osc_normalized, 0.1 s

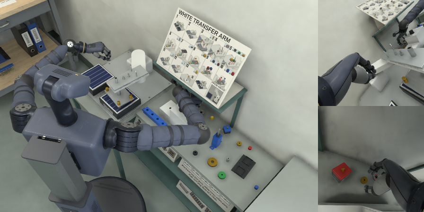R 570 -435 786, 4 2 -100, 60 -80 1, 40, tips 15 19 124, 24 74 126, 7 74 125, -10 40 65, -21 39 60. L 652 83 987, 20 -48 -86, -32 79 -52, 0, tips 15 -41 124, 23 -50 125, 7 -50 125, -10 -41 61, -22 -40 55. Base. Camera -496 -497 2101, 61 15 -78, 22 -98 -2

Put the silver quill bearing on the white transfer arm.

[-0.058, -0.102, -0.008, 0.000, 0.014, -0.099, 0.17, 0.000, 0.000, 0.000, 0.000, 0.000, 0.000, 0.000, 0.000, 0.000, 0.000, 0.000, 0.000, 0.000, 0.000, 0.000, 0.000, 0.000, 0.000, 0.000, 0.000, 0.000, 1.00, 0.000, 0.000, 0.000, 0.000, 0.000, 0.000, 0.000, 0.000, 0.000, 0.000, 0.000, 0.000, 0.000, 0.000, 0.000, 0.000, 0.000, 0.000]
